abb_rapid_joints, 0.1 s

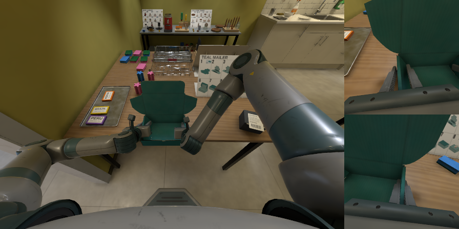R joints 94 6 -142 131 -160 94 -32, 542 -75 809, 79 0 -61, 0 -100 0, 9. L joints 42 44 -78 139 -1 -89 89, 536 156 828, 78 -10 -62, 0 -99 17, 35. Torso joints 679. Base. Head 0 50. Camera 131 1 1400, 64 0 -77, 0 -100 0
T_ROB_R: MoveAbsJ [93.6,6.3,-142.0,131.3,-160.2,93.6,-32.4], vmax, fine, tool0;
T_ROB_R: g_MoveTo 9.1;
T_ROB_L: MoveAbsJ [42.2,44.2,-78.4,139.3,-0.8,-88.7,89.2], vmax, fine, tool0;
T_ROB_L: g_MoveTo 34.8;
Set_torso [679.2];
Set_base [0.0,0.0,0.0];
Set_head [-0.1,50.0];

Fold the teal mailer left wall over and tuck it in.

T_ROB_R: MoveAbsJ [93.6,6.3,-142.1,131.1,-160.1,93.2,-32.6], vmax, fine, tool0;
T_ROB_R: g_MoveTo 0.4;
T_ROB_L: MoveAbsJ [42.6,42.9,-80.1,138.6,-2.4,-92.0,86.5], vmax, fine, tool0;
T_ROB_L: g_MoveTo 31.2;
